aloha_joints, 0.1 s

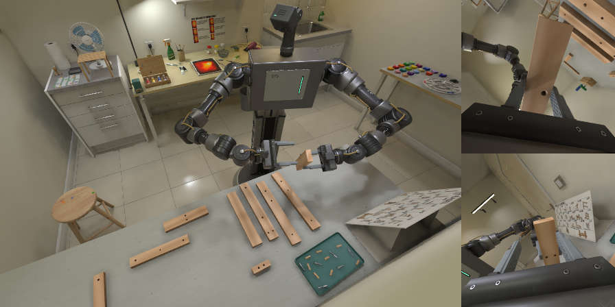R joints 61 43 -62 103 -24 31 -83, 536 -55 361, 0 100 0, 87 -1 -49, 70. L joints 65 41 -80 104 -16 24 93, 511 20 279, 0 -99 -13, 87 6 -48, 47. Torso joints 786. Base. Camera 1102 -325 975, -69 2 -73, 5 100 -2
[1.133, 0.716, -1.393, 1.820, -0.283, 0.422, 1.630, 0.43, 1.071, 0.743, -1.089, 1.796, -0.412, 0.534, -1.443, 0.64, 0.786, 0.000, 0.000, 0.000]

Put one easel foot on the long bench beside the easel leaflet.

[1.275, 0.729, -1.511, 1.745, -0.437, 0.442, 1.593, 0.34, 1.068, 0.767, -1.085, 1.791, -0.415, 0.565, -1.445, 0.64, 0.786, 0.000, 0.000, 0.000]
